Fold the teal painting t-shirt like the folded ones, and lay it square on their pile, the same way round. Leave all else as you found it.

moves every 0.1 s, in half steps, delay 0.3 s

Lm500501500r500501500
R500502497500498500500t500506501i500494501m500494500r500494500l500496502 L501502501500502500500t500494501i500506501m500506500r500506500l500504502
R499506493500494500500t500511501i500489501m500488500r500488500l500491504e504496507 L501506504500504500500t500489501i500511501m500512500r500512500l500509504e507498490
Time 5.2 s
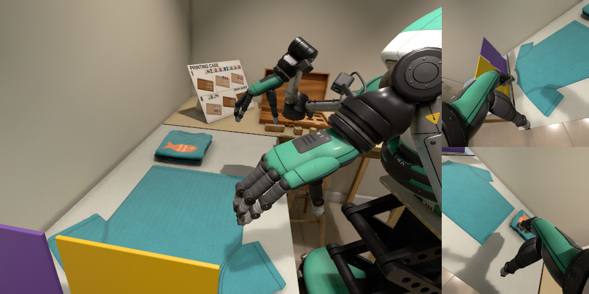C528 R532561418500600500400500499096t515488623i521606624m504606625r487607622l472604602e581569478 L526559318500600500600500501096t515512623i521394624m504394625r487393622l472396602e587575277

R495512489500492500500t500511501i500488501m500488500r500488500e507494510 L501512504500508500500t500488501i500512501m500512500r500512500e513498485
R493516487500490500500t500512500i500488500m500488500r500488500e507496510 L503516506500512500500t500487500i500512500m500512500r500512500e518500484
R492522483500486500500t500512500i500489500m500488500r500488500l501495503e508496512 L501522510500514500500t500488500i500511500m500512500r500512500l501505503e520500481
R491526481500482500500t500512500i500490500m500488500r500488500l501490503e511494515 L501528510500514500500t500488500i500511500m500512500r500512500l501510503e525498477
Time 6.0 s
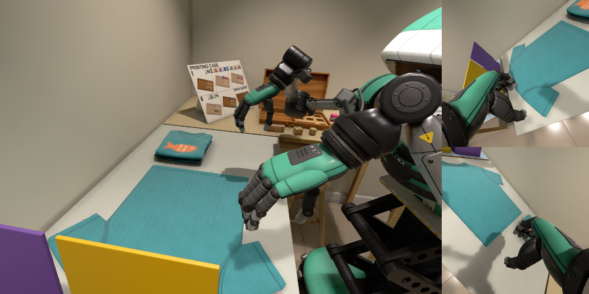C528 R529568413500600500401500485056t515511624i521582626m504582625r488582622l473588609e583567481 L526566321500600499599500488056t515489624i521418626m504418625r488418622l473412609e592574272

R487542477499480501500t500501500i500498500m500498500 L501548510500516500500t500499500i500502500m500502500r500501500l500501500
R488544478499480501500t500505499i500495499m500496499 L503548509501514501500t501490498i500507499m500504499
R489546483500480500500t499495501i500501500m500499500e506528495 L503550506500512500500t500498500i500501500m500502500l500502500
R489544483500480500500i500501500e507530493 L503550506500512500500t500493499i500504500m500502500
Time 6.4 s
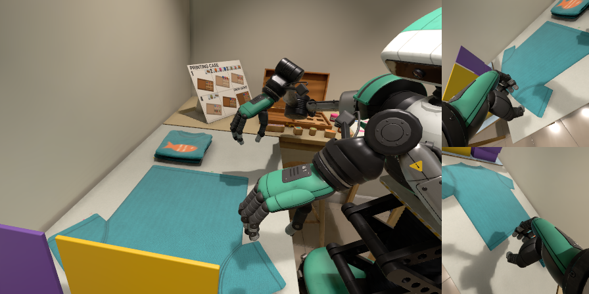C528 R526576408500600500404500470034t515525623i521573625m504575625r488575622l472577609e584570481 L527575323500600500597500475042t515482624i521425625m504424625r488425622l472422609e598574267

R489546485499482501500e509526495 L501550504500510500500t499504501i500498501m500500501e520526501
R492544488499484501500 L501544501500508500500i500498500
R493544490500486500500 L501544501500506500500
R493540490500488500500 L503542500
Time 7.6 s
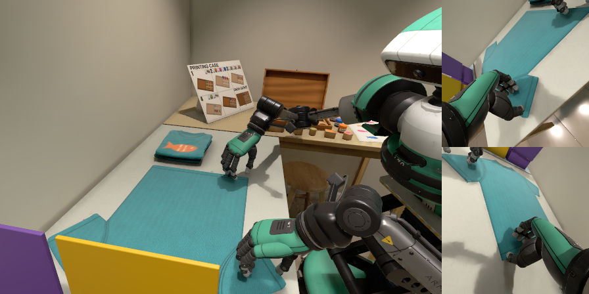C528 R521601400500600500418500443037t515521624i521573625m504573625r488574622l472576609e588582479 L528602325500600500592500462037t515479624i521427625m504427625r488426622l472424609e611584265

hold
R500504500 L500504500
R500514500 L500512500
R500518500 L500516500
R500518500 L500516500
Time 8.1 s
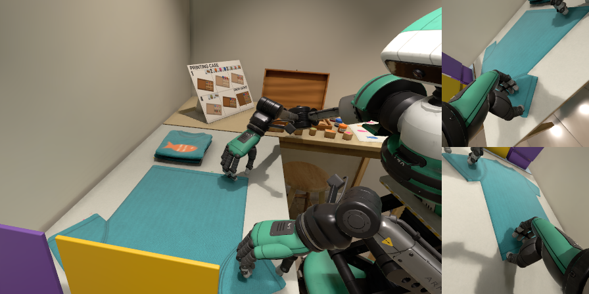C528 R521602400500600500418500442037t515521624i521573625m504573625r488574622l472576609e588582479 L528602325500600500592500462037t515479624i521427625m504427625r488426622l472424609e611584265

R500516500 L501514499
R500514500 L501512499
R500510500 L500510500
R500512500t501500500 L500510500
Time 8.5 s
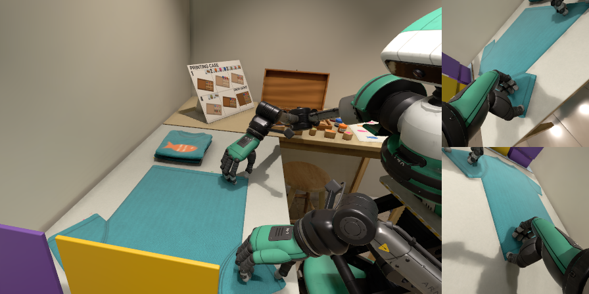C528 R521605400500600500418500442037t515521624i521573625m504573625r488574622l472576609e589583479 L528606325500600500592500462037t515479624i521427625m504427625r488426622l472424609e612585265

R499510501 Lm500499500
Ri500501501m500501501 L500508500
R500508500 Lt500501500
hold
Lt501501500
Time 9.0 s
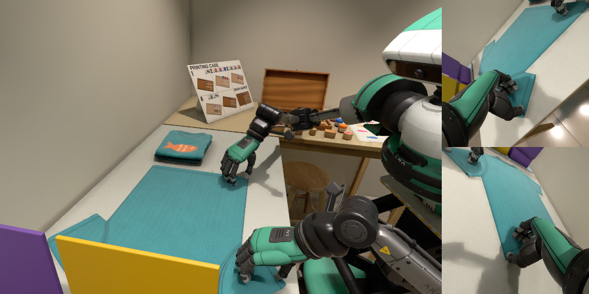C528 R521606400499600499418499442037t515520624i521573625m504573625r488574622l472576609e590584479 L528606325500600500592500462038t515479624i521426625m504427625r488426622l472424609e613585265

hold
Lt501501501
Ri500499500m500500501r500499500l500499500 Li500500501r500501500l500501500
R497508500t501501500m500499500r500495500l500495500 L499508501t500496500i500504500m500504500r500505500l500504500
R494508497t501514498i500492499m500496499r500493500l500493500 L494508503t500499500i500502500m500501500r500505500l500505500
R493508496t503528492i500485496m500493497 L494508503t501484496i500508498m500503499r500505500l500505500
Rt504535487i499480494m500490497r500496500l500496500 L496508501t503471491i500514496m500506498r500503500
Rt502521492i499486496r500496500l500496500 Lt504468489i499516496m500508498r500502500l500502500
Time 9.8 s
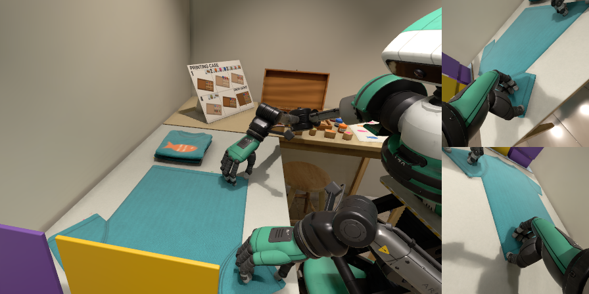C528 R521606400499600499418499442036t515521624i521572625m504572625r488571622l472573609e590584479 L528606325500600500592500462036t515479625i521428625m504429625r488429622l472427609e612585265

Rt500502501i500495500m500496501r500495500l500495500 Lt502482493r500503500l500503500
Rt499496503i500497501m500499502r500495500l500495500 Lt500498501i500504500m500503501r500505500l500505500
Rt499493503i500498500r500495500l500495500 Lt499505503i500502500m500501501r500505500l500505500
Rt499493503i500499500m500499501r500496500l500496500 Lt499506503i500502500m500501501r500504500l500504500
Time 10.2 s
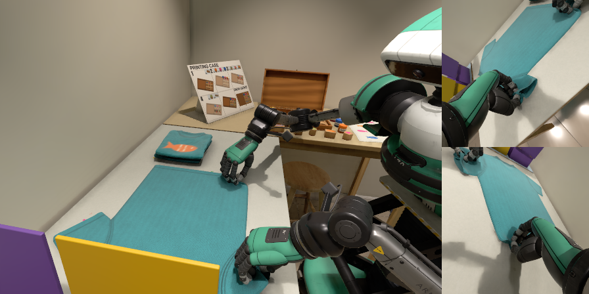C528 R520607400499600499418499442000t517546618i520560623m504562622r488565622l472567609e589584478 L527607325500600500592500462000t517453617i520440623m504436623r488433622l472431609e612586265

R497506500t499494503i500501501m500500501r500499500l500499500 L499506501t500505503m500501501r500504500l500504500
R494506497t499492502i500504501m500502501r500503500l500503500 L494506503t500505503i500500501m500500501
R494506497t499491502i501506501m500504501r500506500l501506500 L494506503t500505502i500498501
Rt499491502i501506501 Lt499505502r500502500l501501500
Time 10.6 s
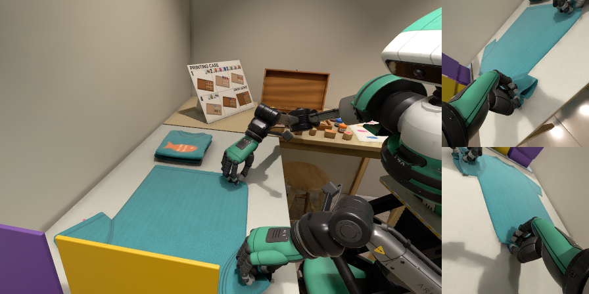C528 R520606400499600499418499442005t516539622i520558624m504561624r488559622l472561609e589584478 L527607325500600500592500462003t516457620i520441623m504438624r488439622l472437609e612585265

Rt500493502i501506502m500504502 Lt500505501i501497501l501501500
Rt500494502l500501500 Lt500505501
R500508500t500494501i500504501m500503501 Lt500505501l500501500
Rt500497501i500502501m500501501r500499500 Li500497501
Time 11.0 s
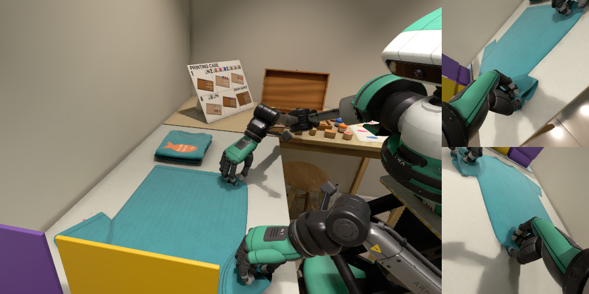C528 R519606399499600499418499442015t515532623i521562624m504563624r488564622l473566609e588584478 L526607326500600500592500461006t516461622i520441623m504439624r488442622l472439609e611586266

R499508499t500501500i499500500r500494500l500494500 L497508500t500495499i500501500m500501500
R494508497t502516496i499492498m500496499 L494508503t502484494i499507498m500504499
R493508496t503529489i499486495m500492497 L494508503t503474488i499512496m500506498
Rt504533485i500483494m500491497r500498500l500498500 L496506501t503479490
Rt503520490i500488496r500498500l500498500 Lt502483492r500501500l500501500
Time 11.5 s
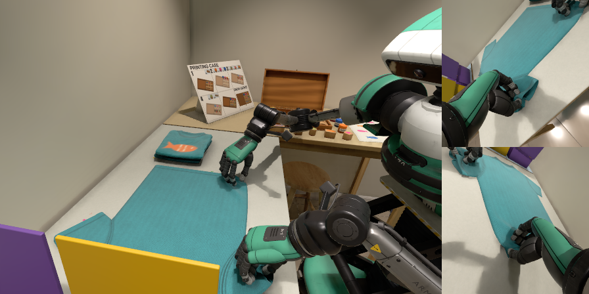C528 R519606399499600499418499442019t515530624i521563625m504564625r488563622l472565609e588584477 L526607326500600500592500461008t515463623i521441624m504439624r488442622l473440609e611586266

Rt502517492i500489497r500498500l500498500 Lt502486494i500509497m500501500
R500506500t501513494i499491497m500496499r500497500l500497500 Lt502489496i500507498m500500501r500502500l500502500
Rt500509497i499493498r500497500l500497500 Lt501493498i500505499
Rt501512495i499492497 Lt502490496i500507498m500501500
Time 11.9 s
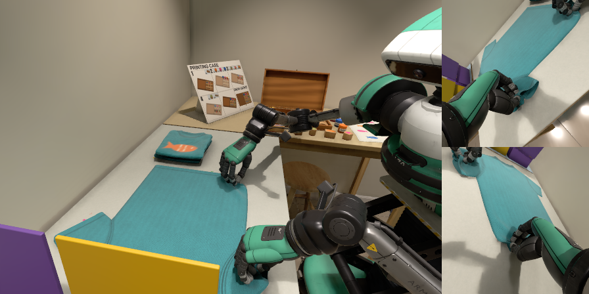C528 R518606399499600500418499442000t517543621i521557624m504558624r488557622l472559609e588584477 L525607326500600500592500462000t515456621i521443623m504444622r488443622l472441609e610586267

R497506497t502522489i499486494m501493497 L496508501t503479490i499514496m500504499r500501500l500501500
R494508497t503526486i499483493m501492497 L494508503t504475487i499515494m500505498
Li499516493m500505498r500501500l500501500
Rr500499500 Lt504473486i499517493m500505498r500502500l500502500
Rt504527486i501483493m500492497l500499500 L499508501
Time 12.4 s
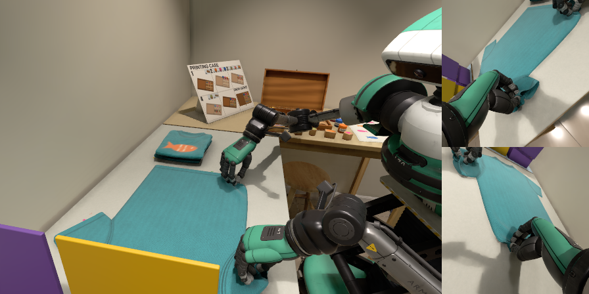C528 R518606398499600499418499442000t516543622i520557624m504557624r488554622l472556609e588584476 L524606326500600500592500462000t515457622i521444624m504445623r488445622l472443609e610586267

R497508500i501482493r500499500 Lm501505498
Rr500499500l500499500 Lt505473485i501518493m501506498r500501500l500501500
Rt504528485m501491496r500499500l500499500
Ri502481492r500498500l500498500
Li499518492r500501500l500501500
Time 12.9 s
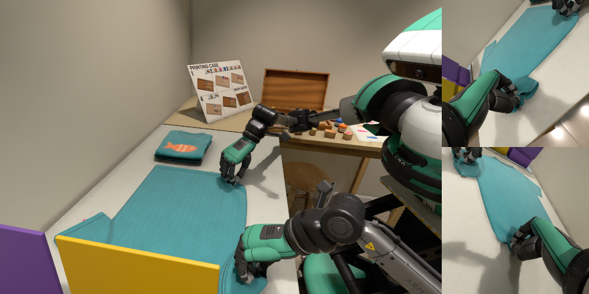C528 R518606398499600499418499442000t515544622i519557625m504557624r488554622l472556609e587584476 L524606326500600500592500461000t514456622i519443624m504446623r488447622l472445609e609587267

Lt504472485
Ri494489495m500490496
Ri494492496r500499500l500499500 L499508499
Rt503521488i495490495
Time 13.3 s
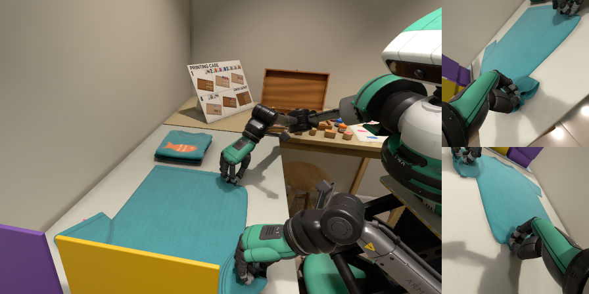C528 R517606398499600499418499442000t517548621i526550623m504556625r488552622l472554609e587584476 L524606326499600500592501462000t515456622i519443625m504446623r488448622l472446609e609587267

Ri497487494 Li503519493m501506498
hold
Li500519492m501507497r500501500
Lt504472484i495518492m501508496l500501500
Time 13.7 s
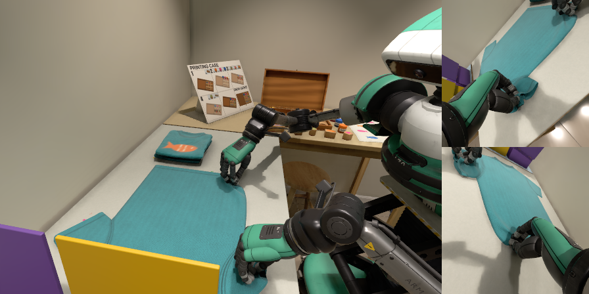C528 R518606398499600499418499442000t515551619i523550623m503557625r488551622l472553609e587584476 L524606326500600500592501461000t513456622i517443624m504446623r488448622l472446609e609587267

Lr500501500
Lt507473485r500501500
hold
hold
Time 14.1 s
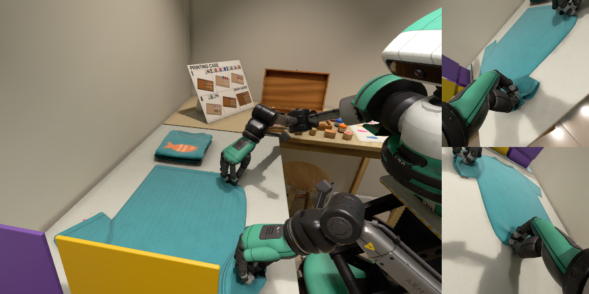C528 R518606398499600499418499442000t515552620i524550623m503557625r488551622l472552609e587584476 L524606326499600500592501462000t512454621i519444625m504445624r488449622l472447609e609587267

R499504501500504497500 L494496500
R497498500502506496500 L489484500
R494490500501508499500 L484470501499498499500
R496484501501510499500m502488495 L483460502500496500500
R494480503501512499500 L481456504500496500500
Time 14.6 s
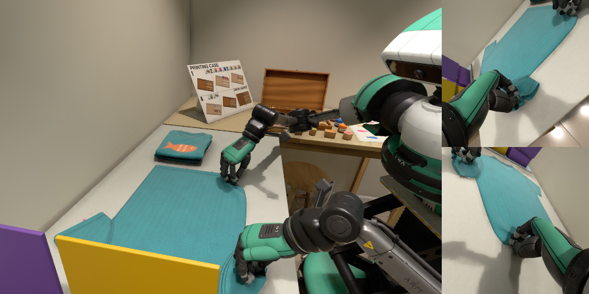C528 R517606398500600499417500444000t515552620i524550623m503557625r488551622l472552609e587584476 L523605326500600500592500462000t512454621i518444625m504445624r488450622l472447609e608587267

R493480501500512500500 L476456503500494500500
R490482501500514500500t504520488 L469456507500494500500
R489486502500516500500 L464456509500492500500
R486488502500518500500 L459460509499492501500
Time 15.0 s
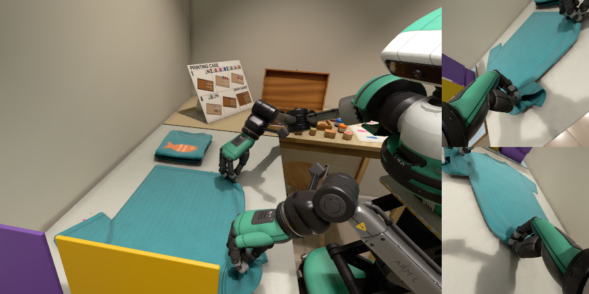C528 R516603398501600501413501450000t515552619i524550624m504558625r488551622l472552609e585583474 L519597327501600500593499464000t512454621i518444625m504445624r488450622l472447609e603585270

R487488501500518500500 L457466507499492501500
R486490502500518500500 L459472509500492500500
R487494504500516500500 L459478509500492500500
R487494504501516501500 L460484510500492500500
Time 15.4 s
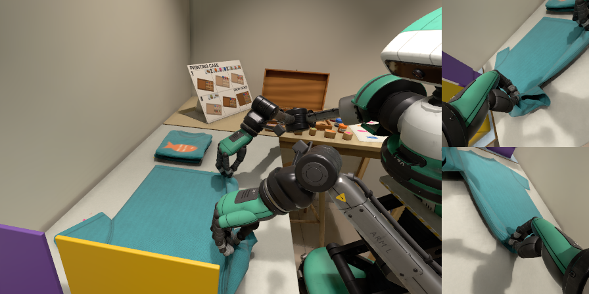C528 R513600399501600500408501462000t515552619i524550624m504558626r488550622l472552609e583582472 L511588329500600500595499469000t512454621i518444625m504445624r488450622l472447609e593582275

R487494501501514501500 L462486509499492501500
R489496500500512500500 L467488506500492503500
R490498501500510500500 L474492505501494501500
R496500501500506500500 L484496504500496500500
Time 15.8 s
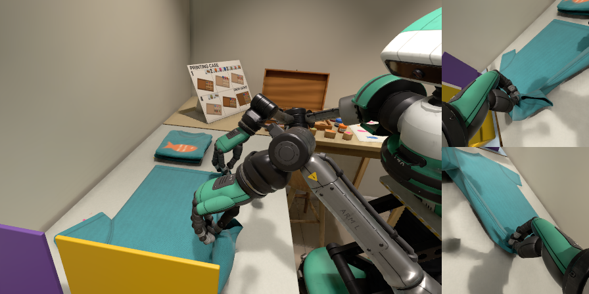C528 R510598400501600500404501473000t515552619i524550624m504558626r488550622l472552609e581581470 L502584331501600500597499475000t512454621i518444625m504445624r488450622l472447609e585579282

hold
hold
hold
hold
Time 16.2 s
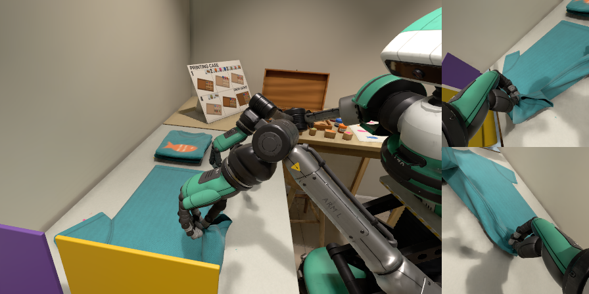C528 R509598400501600500402501479000t515552619i524550624m504558626r488550622l472552609e580581468 L497582331501600500598499479000t512454621i518444625m504445624r488450622l472447609e581577286

hold
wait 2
R496498501500504500500 L490500501500498500500
R491498503500508500500 L477500502501496501500
R489500502501510501500 L470502503500494503500
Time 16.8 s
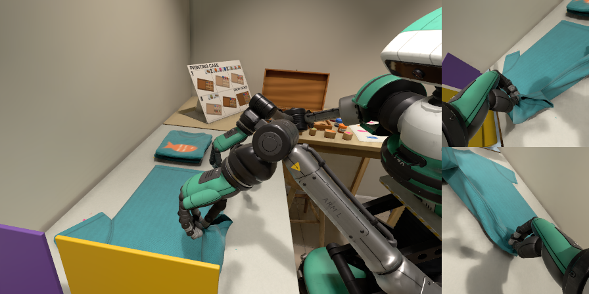C528 R509598400501600500402501479000t515552619i524550624m504558626r488550622l472552609e580581468 L497582332501600500598499479000t512454621i518444625m504445624r488450622l472447609e581577286

R487500504501512501500 L465504503500492503500
R486498502500514500500 L463506504501492501500
R486498502499514501500 L460510504500492500500
R484500504500514503500 L457514504499494501500
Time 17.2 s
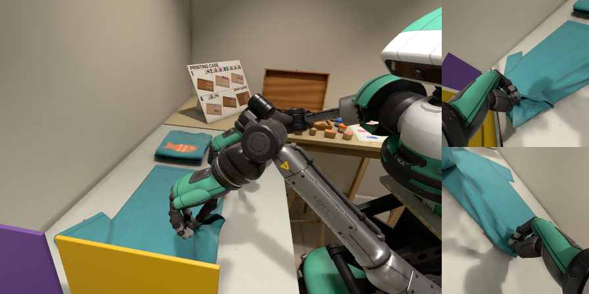C528 R507598400500600501401501485000t515552619i524550624m504558626r488550622l472552609e579581467 L492583332500600500598500482000t512454621i518444625m504445624r488450622l472447609e579576288

R483504505501516501500 L456518506499494501500
R484506504500516500500 L459524506500492503500
R487506504500516500500 L462532506
R489508502500516500500 L466534505501496501500
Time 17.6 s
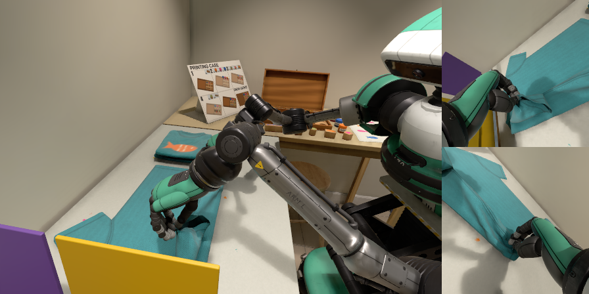C528 R503598401500600500400500496000t515552619i524550624m504558626r488550622l472552609e578581465 L483585333500600500599500487000t512454621i518444625m504445625r488450622l472447609e575574294

R489510502500514500500 L469534505500494500500
R490510501500512500500 L474534505
R491510503501512501500 L479534506500498503500
R494510503501510501500 L484532504500498503500
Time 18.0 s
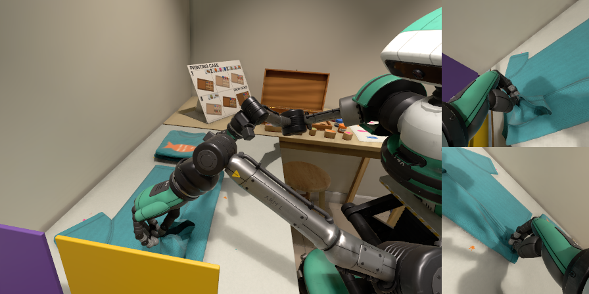C528 R500600402500600500400500508000t515552619i524550624m504558626r488550622l472552609e576581462 L475592334500600500600500491000t512454621i518444625m504445625r488450622l472447609e572573300

R494508503500508500500l500499500 L489528502
L494516503
R500500500500502500500
hold
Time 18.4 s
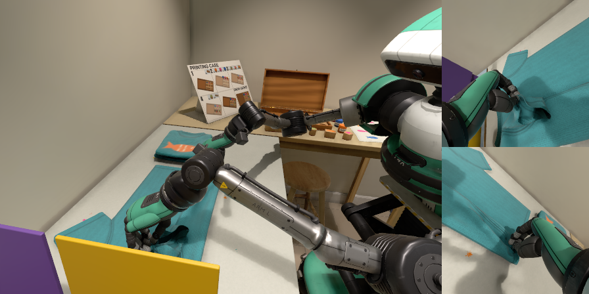C528 R498602402500600500401500516000t515552619i524550624m504558626r488550622l472552609e576581460 L470600335500600500600500493000t512454621i518444625m504445625r488450622l472447609e571574304

hold
R500500500
hold
hold
hold
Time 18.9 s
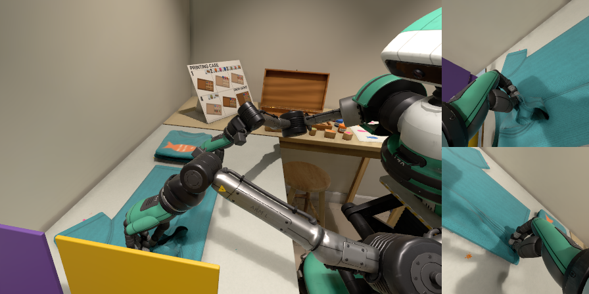C528 R498602402500600500402500518000t515552619i524550624m504558626r488550622l472552609e575581459 L470601336499600500600501493000t512454621i518444625m504445625r488450622l472447609e571574304

R506500500 L504498499
R510500499 L509500497
R513500499e503496509 L510500496
R516500499 L511500498500498497500
R516498499 L513500499
R513500499 L511502498
